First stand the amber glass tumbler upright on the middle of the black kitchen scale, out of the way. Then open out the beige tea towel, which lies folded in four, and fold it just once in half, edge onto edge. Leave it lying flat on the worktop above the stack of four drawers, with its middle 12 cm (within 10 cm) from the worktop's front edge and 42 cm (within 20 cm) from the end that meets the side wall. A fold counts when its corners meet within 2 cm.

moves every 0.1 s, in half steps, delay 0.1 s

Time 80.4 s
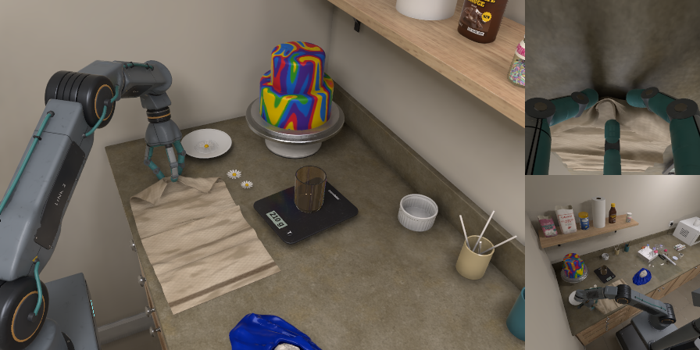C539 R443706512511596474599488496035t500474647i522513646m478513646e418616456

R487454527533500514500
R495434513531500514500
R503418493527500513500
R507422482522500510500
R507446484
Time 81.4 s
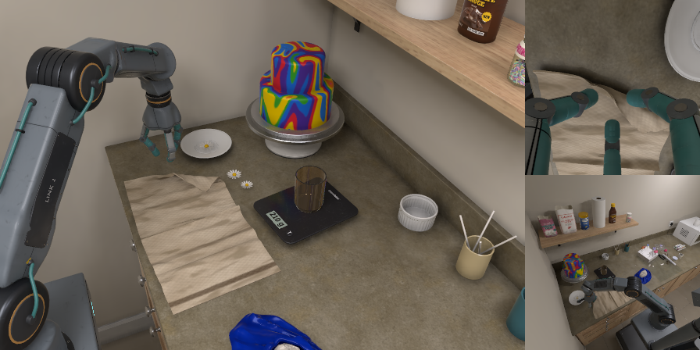C539 R442690515500600500600500494035t500474647i522513646m478512646e419601444

hold
hold
R500496498
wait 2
R520502476500514500500
R541508453500530500500
R559512437500542500500
R564514432500546500500
R564516432500546500500
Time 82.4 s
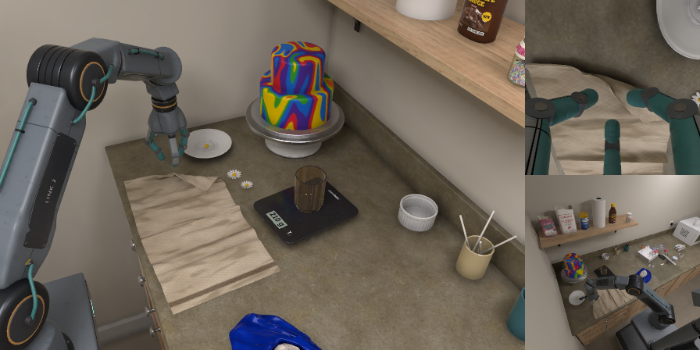C539 R448692508500600500598500478035t500474647i522513646m478512646e423598440

R562518432500546500500
R559524437500540500500
R554530446500534500500
R547546458500522500500
R541556471
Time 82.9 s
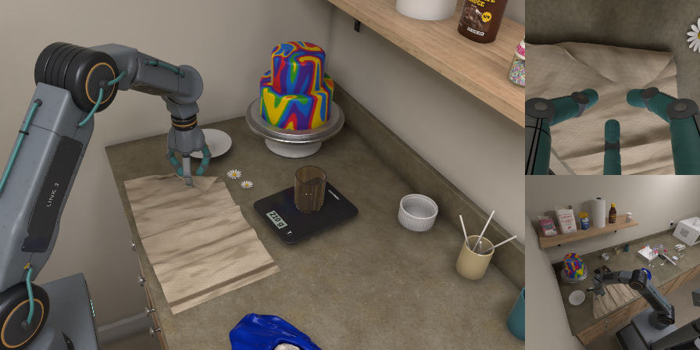C539 R460697496500600500587500451035t500474647i522513646m478512646e429596435

R529556490
R518546507
R507530525
R503514536
R501504545
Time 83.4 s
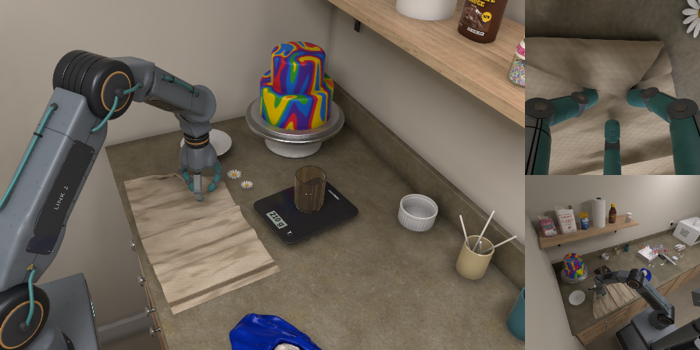C539 R465707496500600500586500448035t500474647i522513646m478512646e433602439

R501500547
R502498549
R501498547
R499496547
R500494549
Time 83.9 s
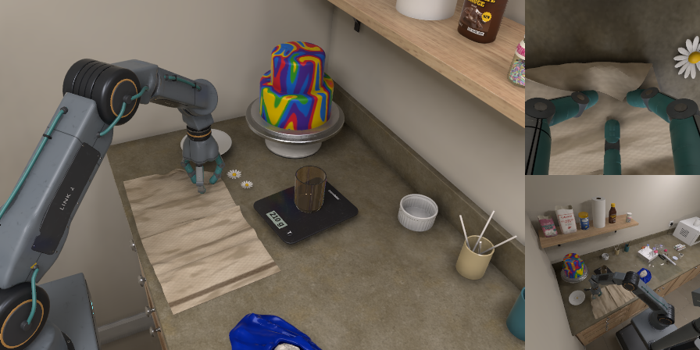C539 R466707506500600499586500448035t500474647i522513646m478512646e433609445

R500490551
R501484553
R499468547
R500452541
R501430524
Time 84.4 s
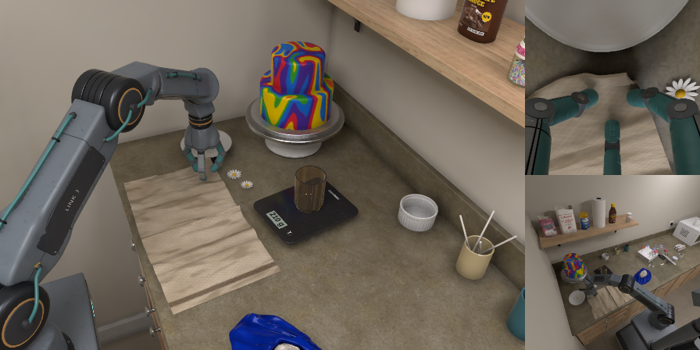C539 R466704517500600500586500448035t500474647i522513646m478512646e433616450

R500420508
R500434498
R499462496
hold
hold
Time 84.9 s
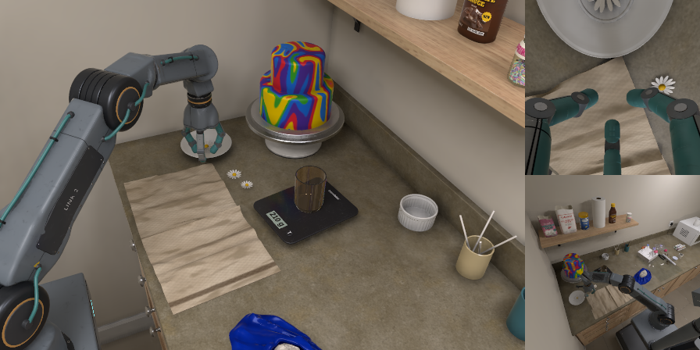C539 R466693519500600500586500448035t500474647i522513646m478512646e432614449

hold
hold
R507496454500494500500
R516494409500486500500
R521490371500480500500
R521490361500478500500
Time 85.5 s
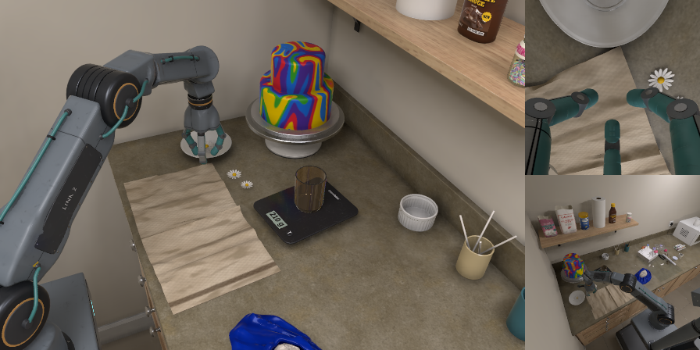C539 R467692511500600500588500452035t500474647i522513646m478512646e433604442

R520492359500478500500
R522494359500478500500
R524500358500478500500
R524504358500478500500
R524510358498478500500
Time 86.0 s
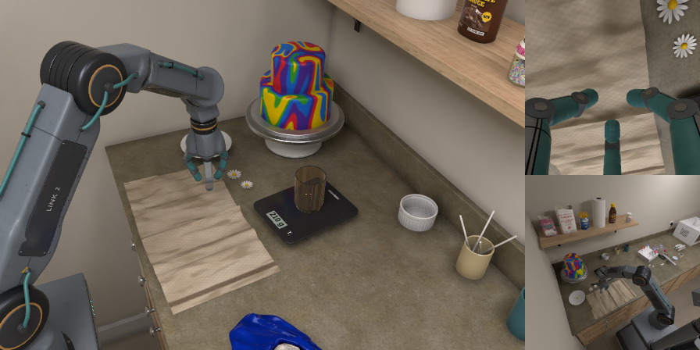C539 R472692482500600501594500467035t500474647i522513646m478512646e433589424

R522514359500480500500
R523520361500480500500
R523524363500480500500
R525528362500480500500
R525530362500482500500
